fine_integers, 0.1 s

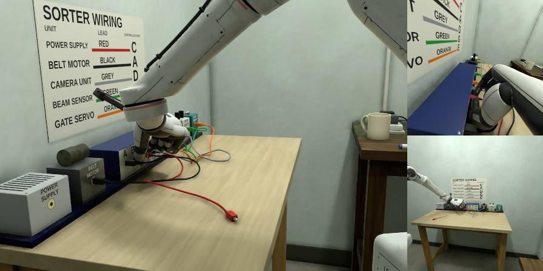R 570 -547 45, 27 -46 -85, -53 -81 26, 0, tips 22 52 154, 26 80 158, 10 65 89, -14 61 79, -32 59 72. Base. Camera 512 452 303, -9 -97 -20, -99 10 -3
57030,-54726,4473,26088,-6806,5544,0,2169,5229,15377,2556,8033,15779,953,6460,8852,-1421,6125,7877,-3152,5941,7205,0,0,0

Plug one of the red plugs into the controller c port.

57575,-54732,4387,26074,-6811,5548,0,2765,7266,14411,3067,5900,14457,955,6458,8863,-1446,6191,7854,-3091,5933,7227,-2,6,1
